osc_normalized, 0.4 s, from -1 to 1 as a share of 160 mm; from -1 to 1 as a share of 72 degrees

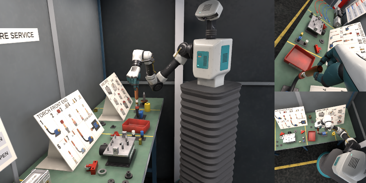R 421 -252 243, -2 0 -100, 86 50 -2, 6, tips 15 33 124, 16 63 125, 7 44 63, -10 43 56, -22 42 51. Base. Camera 1255 820 600, -59 -76 -27, -78 63 -4

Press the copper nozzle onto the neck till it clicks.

[-0.001, 0.001, -0.056, 0.000, 0.000, 0.000, 1.00, 0.000, 0.000, 0.000, 0.000, 0.000, 0.000, 0.000, 0.000, 0.000, 0.000, 0.000, 0.000, 0.000, 0.000, 0.000, 0.000, 0.000, 0.000]
